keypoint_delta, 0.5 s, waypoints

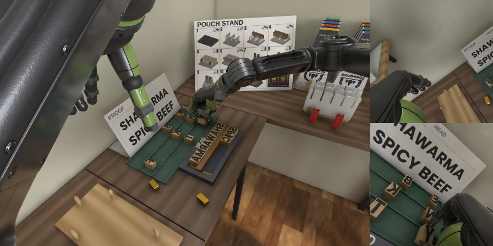R 32 466 591, -7 100 4, -85 -8 53, 13, tips 15 26 124, 15 66 125, 7 43 69, -10 40 61, -21 40 55. L -103 162 229, 0 100 0, 85 0 -53, 96, tips 15 12 123, 21 -106 124, 4 -106 125, -13 -107 122, -28 -104 102. Base. Camera 514, -4 64 77, 100 7 0

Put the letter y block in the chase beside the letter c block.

R520476455490498507512500493t501517495i502485495m500500495r500500497l500501497 L500500500500500499500500499 B500500500
